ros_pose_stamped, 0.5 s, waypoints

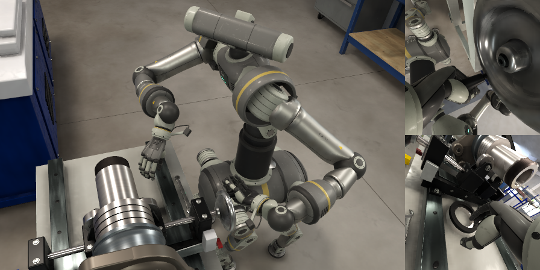R 524 186 123, 13 16 -98, 63 75 21, 42, tips 13 12 105, 18 66 106, 3 66 105, -10 68 102, -23 69 92. L 330 322 166, 45 -79 42, 1 47 88, 0, tips 13 -43 101, 19 -40 105, 6 -40 104, -10 -38 102, -23 -40 92. Camera 679 948 1006, -28 -68 -68, -94 33 6
right_pose: {position: {x: 0.5239, y: 0.1858, z: 0.1231}, orientation: {x: 0.341, y: 0.934, z: 0.099, w: 0.036}}
right_gripper: {position: 0.0416}
right_thumb: {thumb_x: 0.0128, thumb_y: 0.0122, thumb_z: 0.1047}
right_index: {index_x: 0.0176, index_y: 0.0664, index_z: 0.1057}
right_middle: {middle_x: 0.0030, middle_y: 0.0663, middle_z: 0.1055}
right_ring: {ring_x: -0.0102, ring_y: 0.0677, ring_z: 0.1022}
right_little: {little_x: -0.0231, little_y: 0.0686, little_z: 0.0915}
left_pose: {position: {x: 0.3296, y: 0.3222, z: 0.1665}, orientation: {x: 0.501, y: 0.199, z: 0.116, w: 0.834}}
left_gripper: {position: 0.0000}
left_thumb: {thumb_x: 0.0134, thumb_y: -0.0428, thumb_z: 0.1011}
left_index: {index_x: 0.0190, index_y: -0.0405, index_z: 0.1046}
left_middle: {middle_x: 0.0058, middle_y: -0.0397, middle_z: 0.1041}
left_ring: {ring_x: -0.0104, ring_y: -0.0378, ring_z: 0.1021}
left_little: {little_x: -0.0234, little_y: -0.0401, little_z: 0.0919}

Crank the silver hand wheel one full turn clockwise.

right_pose: {position: {x: 0.5246, y: 0.1858, z: 0.1236}, orientation: {x: 0.341, y: 0.934, z: 0.099, w: 0.036}}
right_gripper: {position: 0.0419}
right_thumb: {thumb_x: 0.0131, thumb_y: 0.0124, thumb_z: 0.1047}
right_index: {index_x: 0.0176, index_y: 0.0660, index_z: 0.1054}
right_middle: {middle_x: 0.0031, middle_y: 0.0664, middle_z: 0.1054}
right_ring: {ring_x: -0.0103, ring_y: 0.0675, ring_z: 0.1022}
right_little: {little_x: -0.0228, little_y: 0.0684, little_z: 0.0913}
left_pose: {position: {x: 0.3303, y: 0.3739, z: 0.1194}, orientation: {x: 0.486, y: 0.202, z: 0.116, w: 0.842}}
left_thumb: {thumb_x: 0.0167, thumb_y: -0.0647, thumb_z: 0.0873}
left_index: {index_x: 0.0155, index_y: -0.0250, index_z: 0.0962}
left_middle: {middle_x: 0.0046, middle_y: -0.0331, middle_z: 0.0999}
left_ring: {ring_x: -0.0104, ring_y: -0.0385, ring_z: 0.1015}
left_little: {little_x: -0.0233, little_y: -0.0404, little_z: 0.0918}
